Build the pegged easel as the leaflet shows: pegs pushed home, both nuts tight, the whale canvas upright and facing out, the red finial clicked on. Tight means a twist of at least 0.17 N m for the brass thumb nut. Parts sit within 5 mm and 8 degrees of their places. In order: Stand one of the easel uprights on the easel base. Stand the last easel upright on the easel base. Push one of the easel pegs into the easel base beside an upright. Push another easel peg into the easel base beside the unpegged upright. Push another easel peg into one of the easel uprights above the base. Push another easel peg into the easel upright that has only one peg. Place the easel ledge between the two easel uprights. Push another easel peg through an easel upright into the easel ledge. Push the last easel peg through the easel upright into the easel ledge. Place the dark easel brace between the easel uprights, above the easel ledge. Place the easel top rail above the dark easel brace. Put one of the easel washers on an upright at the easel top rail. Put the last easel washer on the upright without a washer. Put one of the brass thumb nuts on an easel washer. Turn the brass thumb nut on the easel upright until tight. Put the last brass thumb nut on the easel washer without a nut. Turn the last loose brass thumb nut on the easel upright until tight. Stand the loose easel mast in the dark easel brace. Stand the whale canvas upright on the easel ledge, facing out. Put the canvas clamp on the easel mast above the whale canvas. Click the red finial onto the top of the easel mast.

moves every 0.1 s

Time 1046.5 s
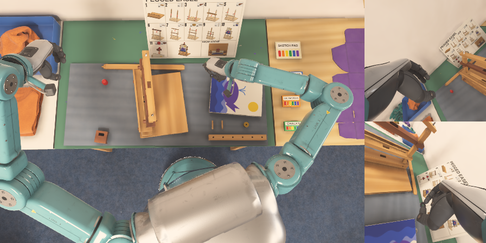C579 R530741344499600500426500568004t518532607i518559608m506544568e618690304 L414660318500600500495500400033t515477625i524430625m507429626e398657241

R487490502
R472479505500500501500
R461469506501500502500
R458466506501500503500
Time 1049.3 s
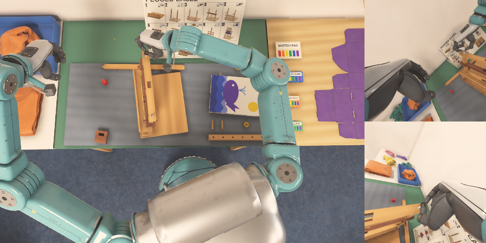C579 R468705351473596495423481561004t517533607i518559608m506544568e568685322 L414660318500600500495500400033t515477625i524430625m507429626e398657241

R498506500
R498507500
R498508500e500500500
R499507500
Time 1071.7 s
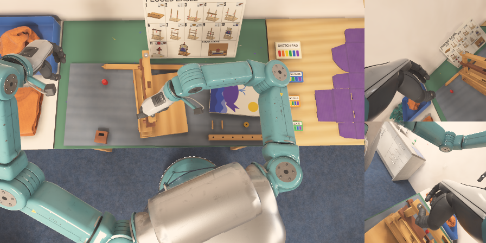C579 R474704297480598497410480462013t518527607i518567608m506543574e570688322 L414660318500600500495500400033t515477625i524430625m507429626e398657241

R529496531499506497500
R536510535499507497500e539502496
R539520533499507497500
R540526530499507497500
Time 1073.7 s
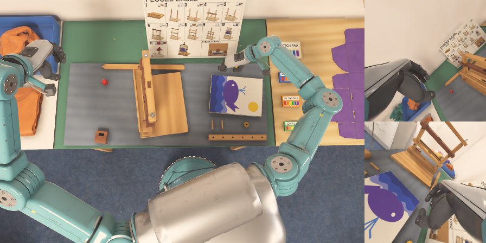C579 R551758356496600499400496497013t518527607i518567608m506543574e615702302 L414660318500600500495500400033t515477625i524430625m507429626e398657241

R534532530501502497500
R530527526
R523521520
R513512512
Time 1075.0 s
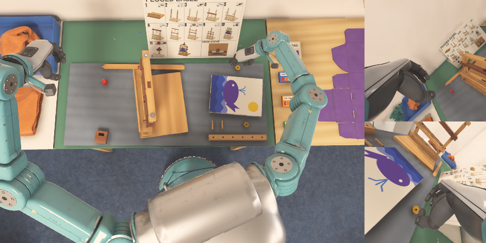C579 R566772369500600500400500499015t518526609i517569612m506543577e607706307 L414660318500600500495500400033t515477625i524430625m507429626e398657241

Rt499469516i503531514m499544548
Rt498469508i506526506m501558538
Rt498479501i506513500m502550517
Rt498490498i504507498m502527502
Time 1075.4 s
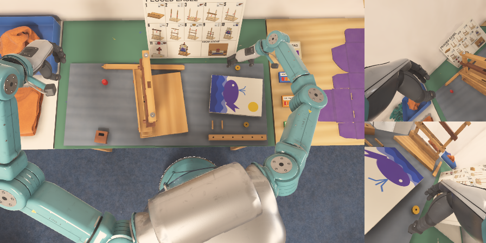C579 R566772369500600500400500500092t516492624i522602625m506596626e607706307 L414660318500600500495500400033t515477625i524430625m507429626e398657241

Ri502504499m501510499
hold
Rt500499500
hold
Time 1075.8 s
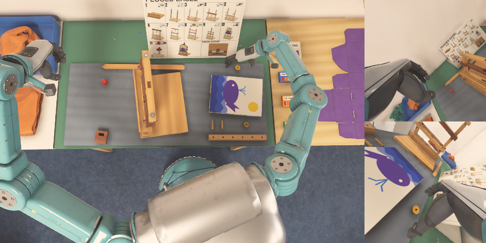C579 R566772369500600500400500500096t515488623i524606624m507606625e607706307 L414660318500600500495500400033t515477625i524430625m507429626e398657241

hold
hold
Rt500510501i500495501m500494500
Rt500512501i500489501m500488500
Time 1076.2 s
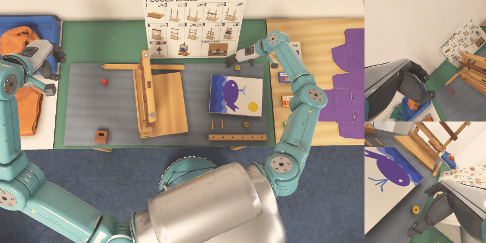C579 R566772369500600500400500500095t515493624i524603625m507603625e607706307 L414660318500600500495500400033t515477625i524430625m507429626e398657241

Rt500511501i500488501m500487500
Rt500511500i500488500m500487500
Rt500513500i500489500m500488500
Rt500512500i500489500m500488500
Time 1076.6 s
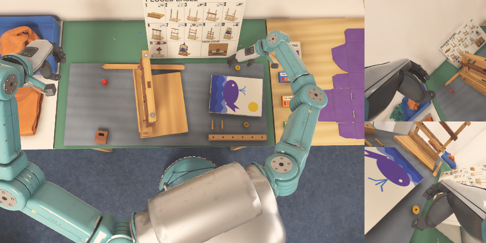C579 R566772369500600500400500500064t515508624i524587626m507586625e607706307 L414660318500600500495500400033t515477625i524430625m507429626e398657241

Rt500513500i500489500m500488500
Rt500511500i500489500m500488500
Rt500510500i500489500m500494500
Rt500502500i500495500m500495500
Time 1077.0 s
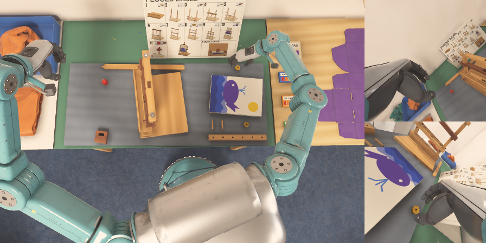C579 R566772369500600500400500500039t515520624i524574626m507574625e607706307 L414660318500600500495500400033t515477625i524430625m507429626e398657241

Rt500502500i500496500m500497500
Rt500501500m500498500
Rt500501500m500499500
Rt500504499i500497499m500498499
R500505499t500501500i500500499m500499500
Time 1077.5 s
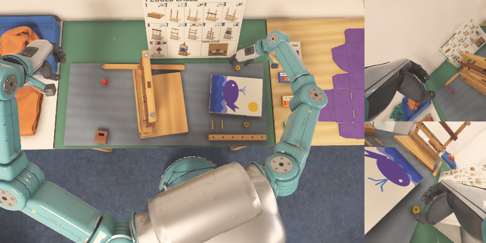C579 R566772369500600500400500500036t515521625i524571626m507572625e607706307 L414660318500600500495500400033t515477625i524430625m507429626e398657241

R500514499i500501500
R499520500
R499520501
R500515500
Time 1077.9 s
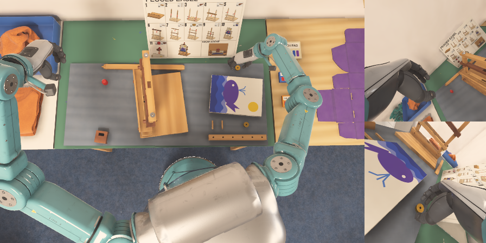C579 R566779369500600500400500500035t515522624i524572625m507571625e604709307 L414660318500600500495500400033t515477625i524430625m507429626e398657241

R500508499i500499500
hold
hold
Rt500505500i500495500m500496500
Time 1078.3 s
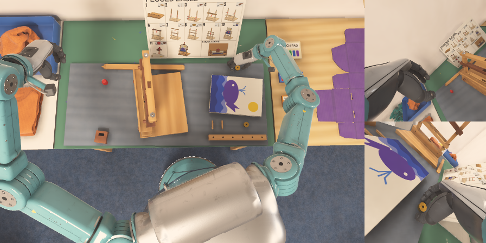C579 R566781369500600500400500500034t515522624i524571625m507571625e603710307 L414660318500600500495500400033t515477625i524430625m507429626e398657241

hold
Rt500505500i500495500m500495500
Rt500505500i500495500m500495500
Rt500505500i500495500m500495500
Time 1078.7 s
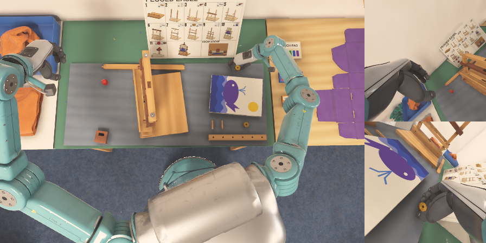C579 R566781369500600500400500500025t515526625i524566625m507567625e603710307 L414660318500600500495500400033t515477625i524430625m507429626e398657241

Rt500505500i500495500m500495500
Rt500501500i500499500m499500500
Rt500507498i499497499m500498499
Rt501513496i499495498m500496498
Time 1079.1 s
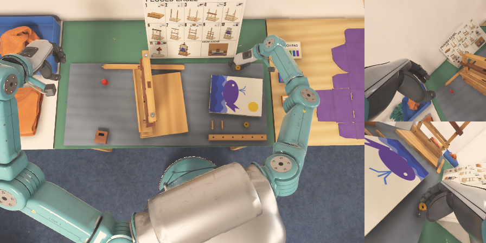C579 R566781369500600500400500500020t515528625i524563626m506564625e603710307 L414660318500600500495500400033t515477625i524430625m507429626e398657241

Rt501514496i499494498m500494498
Rt501510497m500495498
hold
hold
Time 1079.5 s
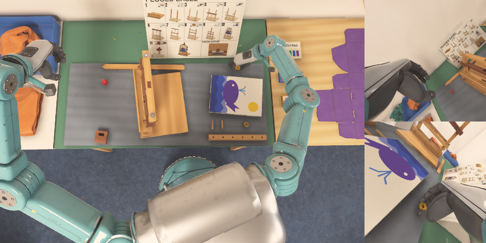C579 R566781369500600500400500500018t515530624i524563625m507564625e603710307 L414660318500600500495500400033t515477625i524430625m507429626e398657241

R496485500501499500500
R490468499
R481457497501498500500
R471456494501497501500e509481502
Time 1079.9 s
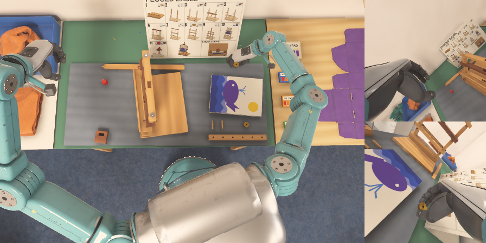C579 R560768368500600501400500497018t515530624i524563625m507564625e607706307 L414660318500600500495500400033t515477625i524430625m507429626e398657241

R464457493501496501500t501511497m499495498
R461458492500496501500m499494498
R460459491500497502500i499494498
R460459491500497502500
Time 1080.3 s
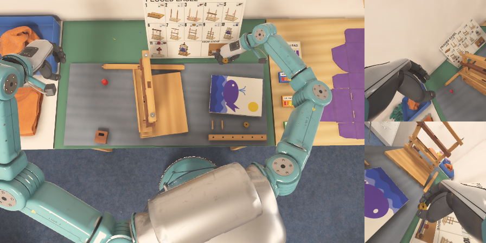C579 R544750365498600502400498492017t515530624i524562625m506563625e607700309 L414660318500600500495500400033t515477625i524430625m507429626e398657241

R460460491500496502500
R460460491500495502500
R459461491501495503500
R459461491500495503500e480487512
